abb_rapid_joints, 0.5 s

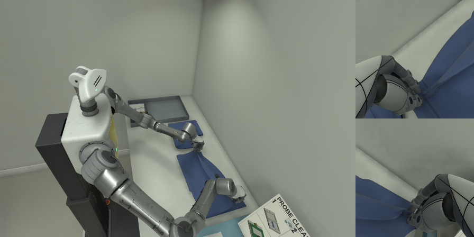R joints 46 50 -64 88 35 -51 58, 740 -289 120, 0 0 -100, 100 3 0, 0, tips 18 47 134, 24 64 135, 6 64 136, -12 58 132. L joints 32 22 -42 91 16 -80 50, 659 133 73, -16 -1 -99, -99 -2 16, 0, tips 18 -48 134, 25 -64 135, 7 -62 135, -11 -59 131. Torso joints 851. Base. Camera 232 -708 1159, 23 73 -65, 97 -25 6
T_ROB_R: MoveAbsJ [46.3,50.3,-63.6,88.0,34.6,-51.3,58.4], vmax, fine, tool0;
T_ROB_R: g_MoveTo 0.3;
T_ROB_R: Set_thumb [18.0,47.1,133.8];
T_ROB_R: Set_index [24.0,63.7,134.7];
T_ROB_R: Set_middle [5.8,63.5,135.6];
T_ROB_R: Set_ring [-11.7,58.4,131.7];
T_ROB_L: MoveAbsJ [31.7,21.8,-41.6,91.0,16.2,-80.3,50.1], vmax, fine, tool0;
T_ROB_L: g_MoveTo 0.0;
T_ROB_L: Set_thumb [18.1,-47.8,133.6];
T_ROB_L: Set_index [24.6,-64.2,135.1];
T_ROB_L: Set_middle [6.9,-61.6,134.6];
T_ROB_L: Set_ring [-11.0,-58.7,131.2];
Set_torso [850.9];
Set_base [0.0,0.0,0.0];

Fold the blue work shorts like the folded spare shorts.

T_ROB_R: MoveAbsJ [48.9,40.8,-65.2,68.4,36.2,-41.8,51.9], vmax, fine, tool0;
T_ROB_R: g_MoveTo 0.0;
T_ROB_R: Set_thumb [20.7,71.9,122.4];
T_ROB_R: Set_index [23.1,51.6,130.2];
T_ROB_R: Set_middle [5.7,54.9,132.1];
T_ROB_R: Set_ring [-11.6,58.5,131.7];
T_ROB_L: MoveAbsJ [35.6,19.9,-41.6,80.7,20.1,-76.7,47.3], vmax, fine, tool0;
T_ROB_L: Set_thumb [20.0,-70.0,122.7];
T_ROB_L: Set_index [22.7,-50.8,130.0];
T_ROB_L: Set_middle [6.0,-55.9,132.6];
T_ROB_L: Set_ring [-11.0,-58.7,131.3];
Set_base [-0.1,0.0,0.0];
